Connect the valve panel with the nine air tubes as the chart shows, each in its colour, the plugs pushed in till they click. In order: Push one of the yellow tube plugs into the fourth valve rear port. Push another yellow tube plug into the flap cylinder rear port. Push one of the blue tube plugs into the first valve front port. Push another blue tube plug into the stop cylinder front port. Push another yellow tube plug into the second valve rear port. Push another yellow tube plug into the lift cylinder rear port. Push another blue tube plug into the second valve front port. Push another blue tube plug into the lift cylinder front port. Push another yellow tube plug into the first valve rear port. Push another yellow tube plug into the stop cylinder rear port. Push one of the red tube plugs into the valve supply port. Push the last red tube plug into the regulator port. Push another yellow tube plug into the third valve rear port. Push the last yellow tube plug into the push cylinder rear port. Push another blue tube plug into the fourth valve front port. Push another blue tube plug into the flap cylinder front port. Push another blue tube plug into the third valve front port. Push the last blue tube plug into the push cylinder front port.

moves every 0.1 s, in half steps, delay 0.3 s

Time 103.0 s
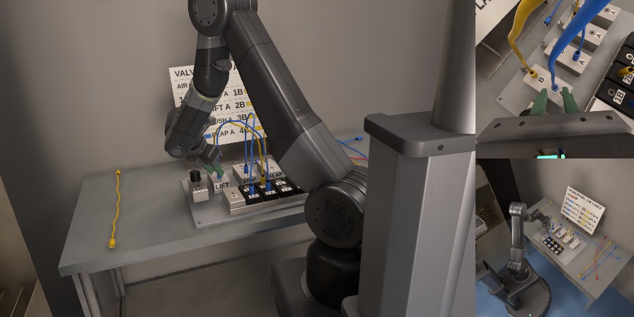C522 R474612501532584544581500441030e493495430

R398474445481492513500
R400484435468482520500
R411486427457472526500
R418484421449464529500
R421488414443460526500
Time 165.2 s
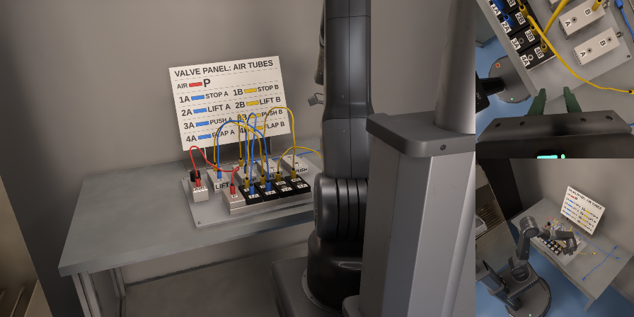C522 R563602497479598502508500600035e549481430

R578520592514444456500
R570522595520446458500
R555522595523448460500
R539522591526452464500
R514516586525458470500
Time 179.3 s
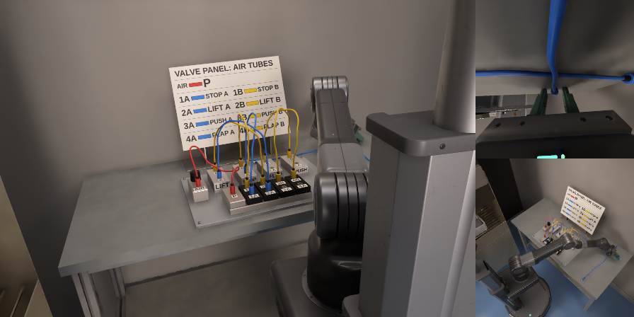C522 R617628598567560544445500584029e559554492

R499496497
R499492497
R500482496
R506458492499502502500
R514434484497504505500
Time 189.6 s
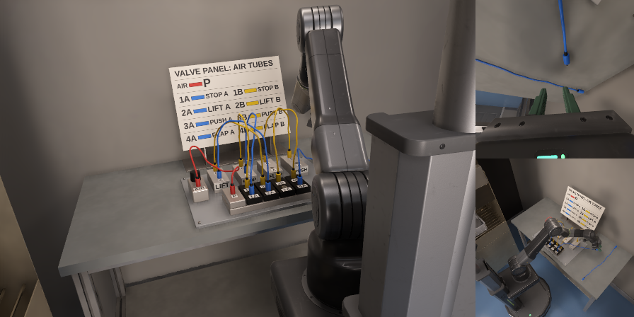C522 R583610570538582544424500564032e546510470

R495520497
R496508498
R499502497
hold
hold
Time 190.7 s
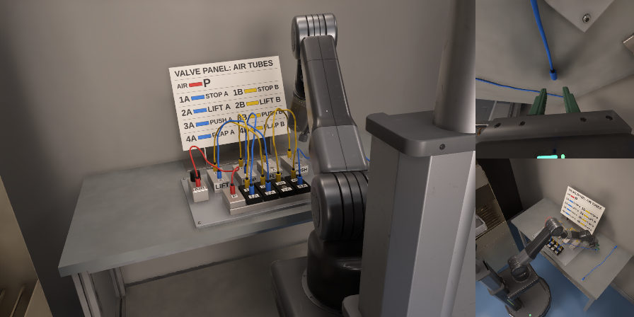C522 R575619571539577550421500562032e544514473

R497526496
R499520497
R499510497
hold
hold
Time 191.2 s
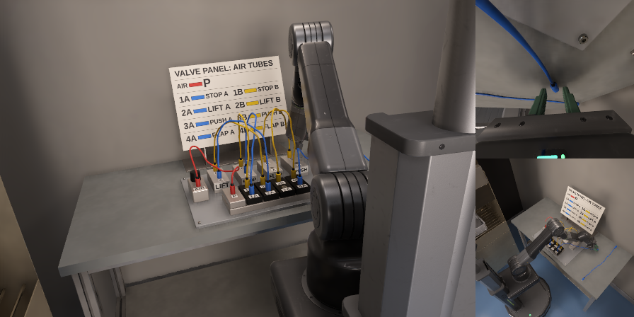C522 R574625570544576548427500568032e543519477

hold
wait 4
R499498497501500498469
hold
hold
hold
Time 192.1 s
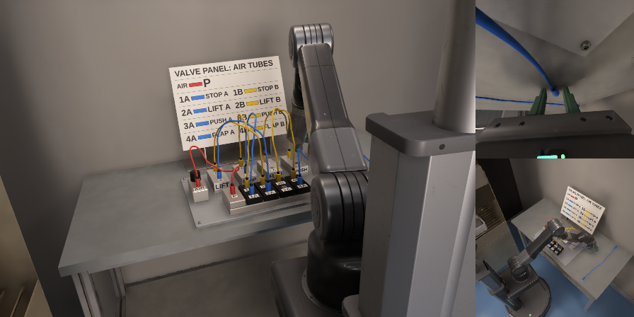C522 R574627570544576548427500568032e543519477

hold
hold
R501496498
R501492498
R504484497499500502500
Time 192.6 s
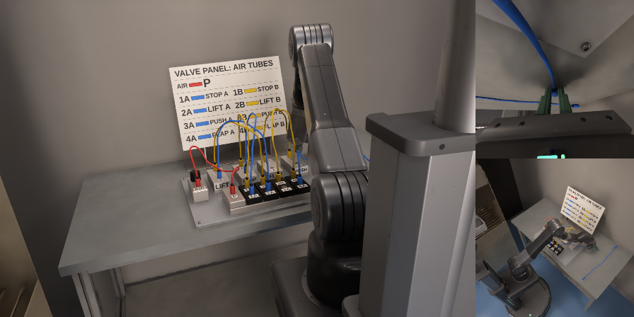C522 R574628570544576548427500568013e543519477

R511474496498498504500
R527472490495496506500
R544480486487494509500
R552490478480494515500
R548498469475496519500
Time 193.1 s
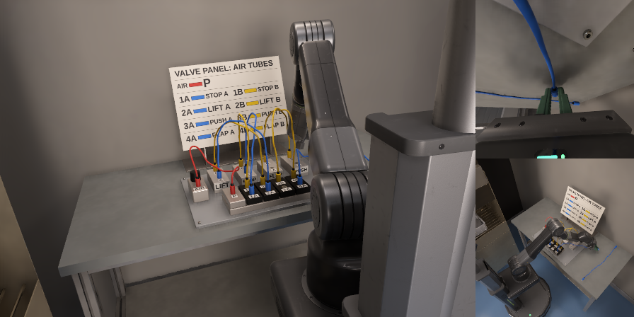C522 R576624570542577548426499567013e543517476

R531498457471498524500
R511494443467502528500
R490484429460508534500
R470474417455514539500
R457466409453518544500
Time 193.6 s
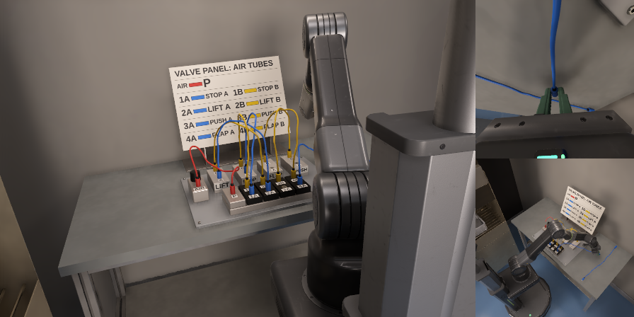C522 R587622562526591531424500564013e550514473

R448462405453522548500
R442460404454524551500
R439462405455524554500
R440470407455526558500
R440478412458528560500
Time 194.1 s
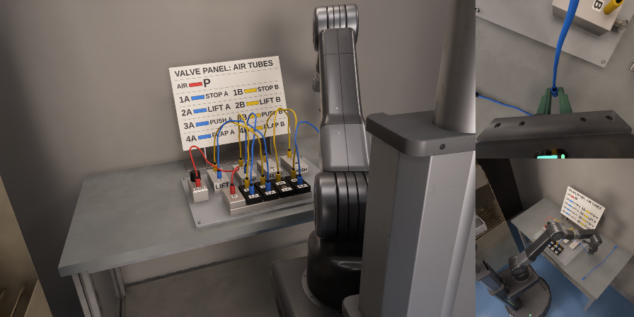C522 R578615539488599491435499576013e555510469

R439488418463528560500
R436498425467532560500
R430508438473534556500
R425516449479538550500
R419512466486538535500
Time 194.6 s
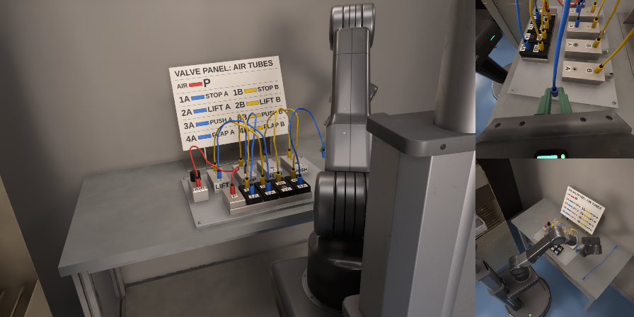C522 R561609517435570469456499590013e565510467

R416498485495534515500
R417480507499528493500
R418466528502522472500
R423468537502516463500
R432488532502510468500
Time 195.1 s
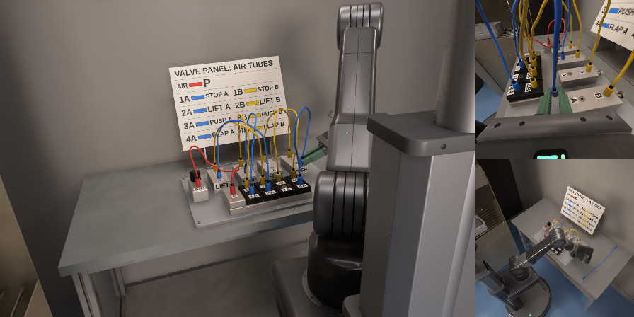C522 R540611509410542489487500599013e569510466

R446510521500506478500
R461522512500502487500
R476520504501500494500
R487512498
R495506496
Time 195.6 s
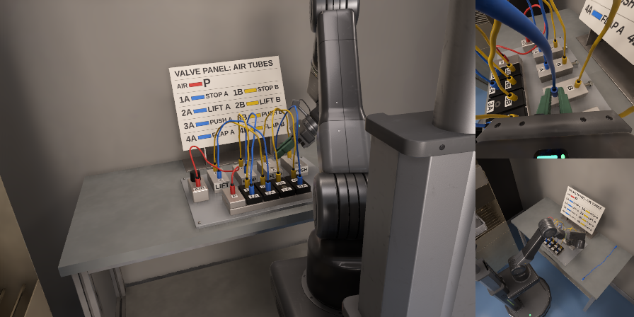C522 R523607517422563498498501600013e552498458

R499502497
hold
hold
hold
hold
R499506497
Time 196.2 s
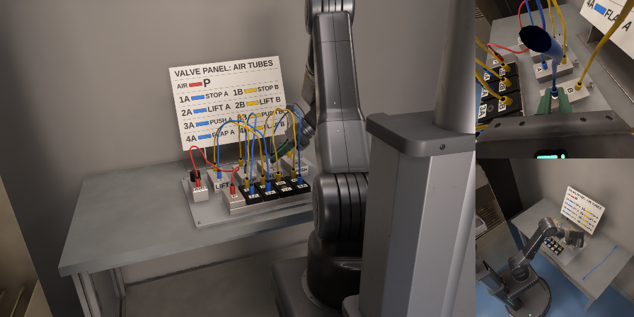C522 R520610517424565498498500600013e549499459

R497512496
R496512498
R496508498
R493506497
R492506498
R494508499
R498510499
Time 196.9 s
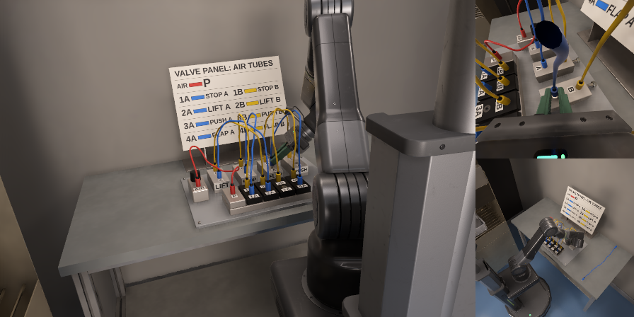C522 R520613517424565498498501600013e549501461

R500518500
R501526498
R501524498
hold
R498510499
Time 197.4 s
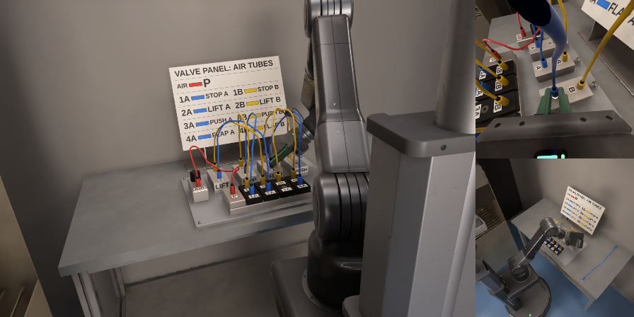C522 R519614517424565498498500600013e549502462

R498502499
hold
hold
R498500499501502498517
hold
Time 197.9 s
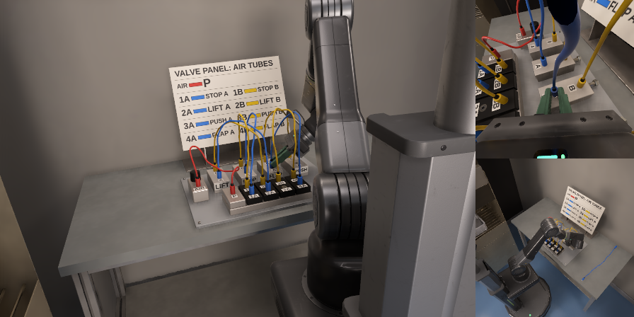C522 R519615517423564498498500600013e550502462

hold
hold
hold
hold
R501498498
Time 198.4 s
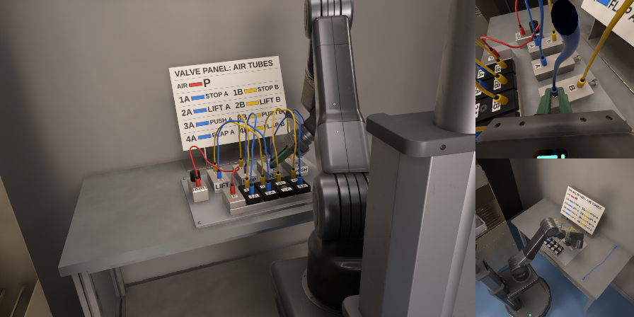C522 R519615517424565498498500600013e549502462

R505494498
R512486497
R530474497501500507500
R547468494500502518500
R564478491500506533500
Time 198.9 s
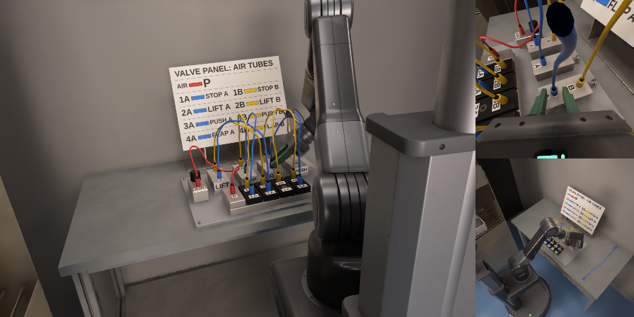C522 R520615517424565499499500600030e549502462

R572492488500510542500
R583498488502520538500
R590494492502528523500
R599478496498534495500
R605462503493538468500
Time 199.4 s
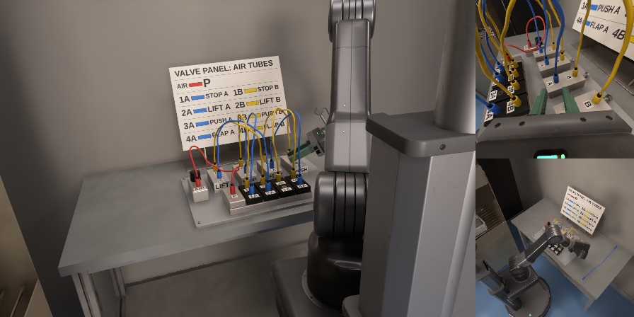C522 R533610515412548502503500600030e563505463

R601454501486540451500
R597458501480540444500
R595464501474538443500
R596472499469536443500
R594482494465536444500
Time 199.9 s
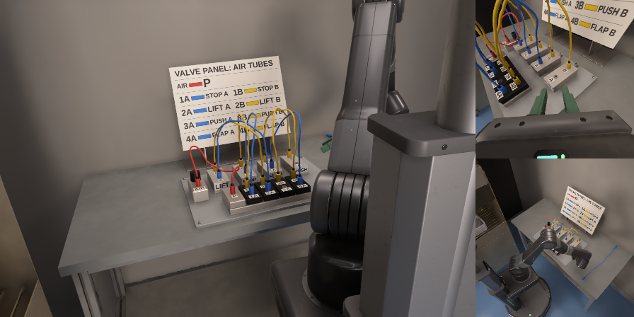C522 R563602515427562529538501592030e572496449

R592490488461536446500
R589500485458534449500
R586506481455534450500
R581512479451534450500
R576518476447532453500
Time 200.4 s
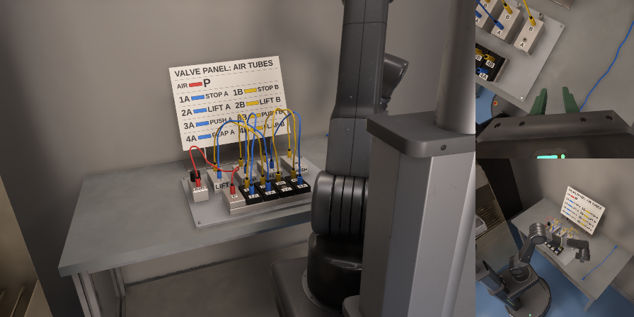C522 R590597513476595520567502574030e563486437

R569522475443530457500
R562526476441530461500
R550530479439528465500
R536534480439526469500
R524542482446522474500
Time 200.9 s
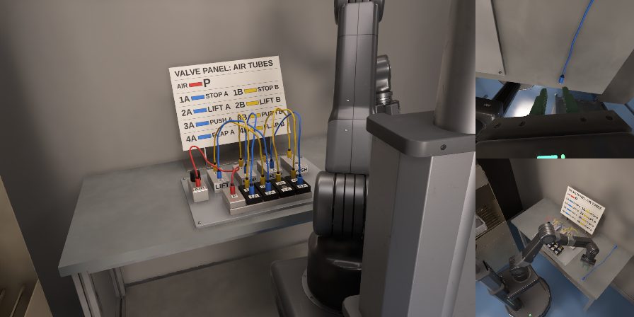C522 R611602506515595472587501550030e563495451

R513550486452518480500
R504554491467512486500
R501552494481506493500
R500536496
R499520497498500499500
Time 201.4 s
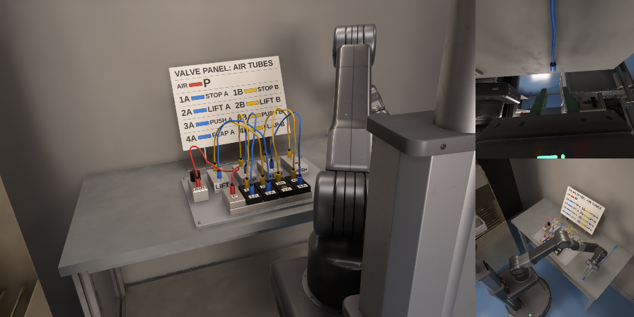C522 R619613502523565428595500530030e569522475

hold
hold
R498500499
hold
hold
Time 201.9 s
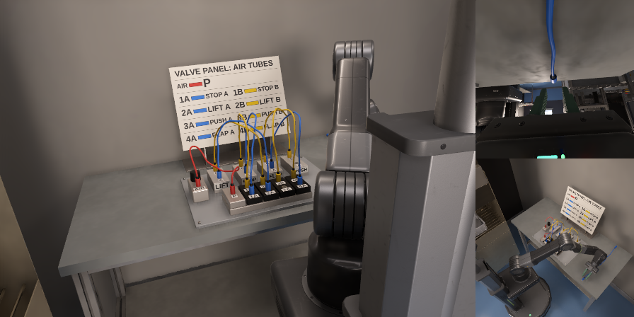C522 R619620501523561424596500528030e570531480

hold
R500510491498504499500
R502522487498506499500
R502526490
R500522496500502500500
R499518497
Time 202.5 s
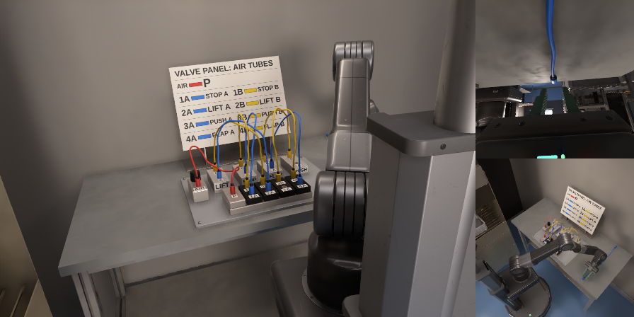C522 R619621501522560423596500527030e571532481

R499512497
hold
hold
hold
R498498499500500500470
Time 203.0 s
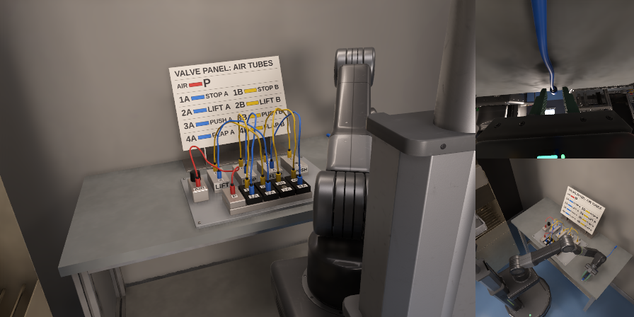C522 R619627500520560422597500525030e572536482

hold
hold
hold
hold
hold
R499494497
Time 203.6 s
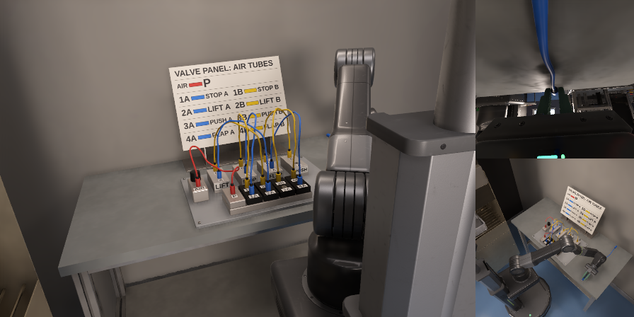C522 R619627500520560422597500525013e572536482

R497488496
R494474495504498500500
R486456493508498502500
R472442489517494506500
R459440485527490508500
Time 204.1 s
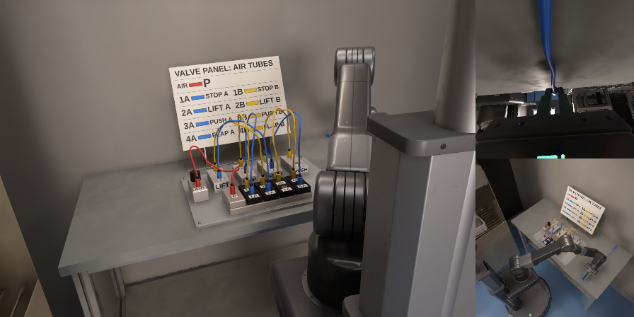C522 R619626500520560423597500526013e572535482

R444444478535488510500
R431454472540486514500
R420460469542486518500
R407464467546486520500
R399468466547484522500
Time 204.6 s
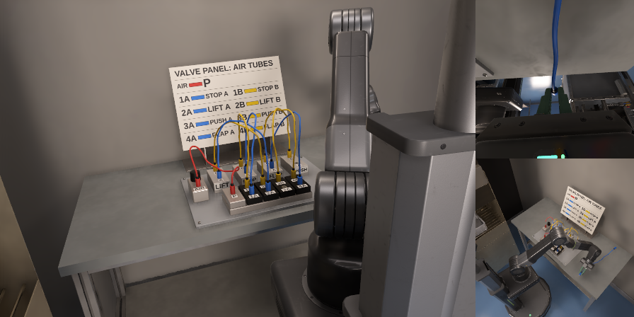C522 R609612496522577440594500534013e565512469

R395470466546484524500
R393472465547484527500
R391476464548486529500
R387478462550486530500
R385480459549486532500
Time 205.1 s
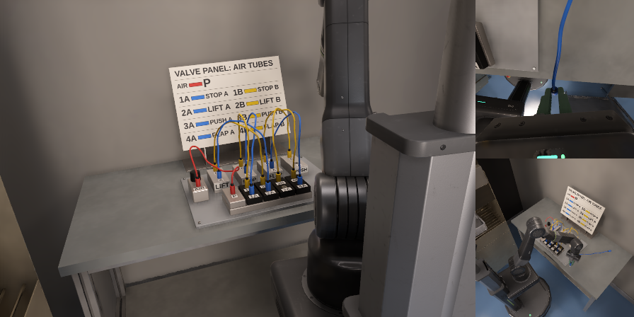C522 R583603487510598481588500547013e551486439

R381482457546486533500
R379484461544488534500
R385490472540490532500
R399500485533492529500
R418514501523494522500
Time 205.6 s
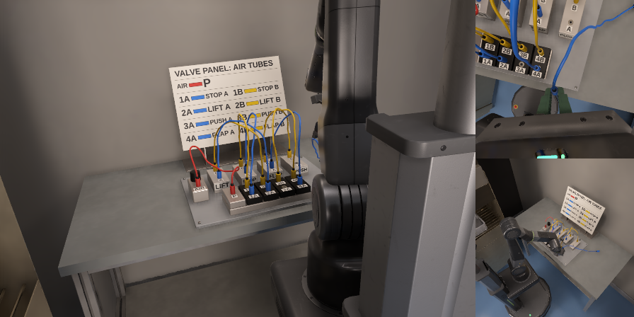C522 R551598477482595526581499558013e544474404

R439532513516498514500
R455542521509498509500
R472544522505498504500
R485534517
R491520509
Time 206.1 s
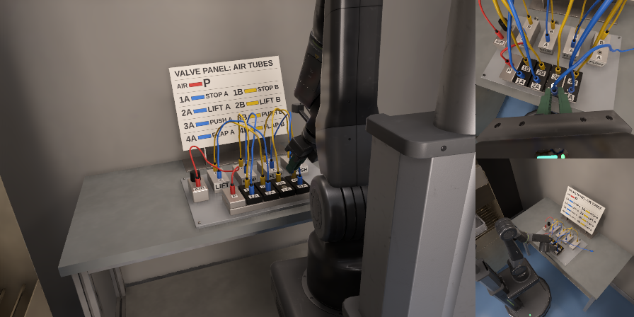C522 R529602475464581547579499561013e543473399

R496510505
hold
R500500500
hold
hold
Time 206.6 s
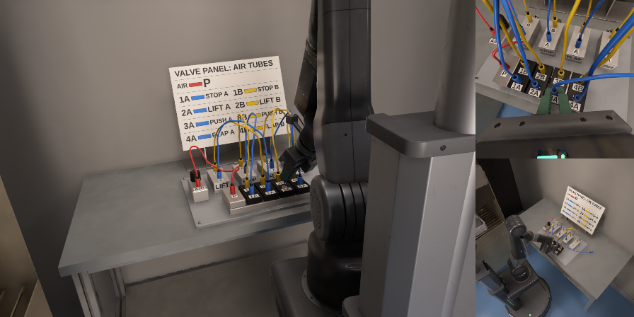C522 R526609478463580547578500562013e542475412

hold
R500508500
R500516500
R498516499
R497510501
